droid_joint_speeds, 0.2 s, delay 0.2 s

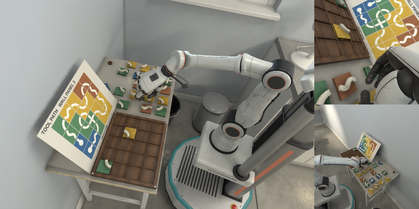R joints 9 -10 123 30 50 -100, 549 38 55, 20 -8 -98, 66 75 7, 6, tips 24 47 155, 25 86 157, 9 61 105, -14 57 94, -31 56 85. Torso joints 281. Base. Camera 312 756 930, 14 -62 -77, -93 -35 11

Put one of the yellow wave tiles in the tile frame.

[0.15, 0.02, 0.05, 0.11, -0.02, -0.24, 0.96, 0.000, 0.000, 0.000, 0.000, 0.000, 0.000, 0.000, 0.000, 0.000, 0.000, 0.000, 0.000, 0.000, 0.000, 0.000, 0.000, 0.000, 0.000, 0.00]
